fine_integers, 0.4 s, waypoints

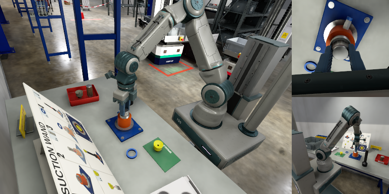R 458 -133 102, 0 1 -100, -81 -58 -1, 29. Base. Camera 674 352 569, -44 -68 -59, -87 47 11
45819,-13341,10215,-27871,14325,4,2943,0,0,0

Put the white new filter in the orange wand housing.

45819,-13341,9815,-27835,14326,-9,18,3,-2,2
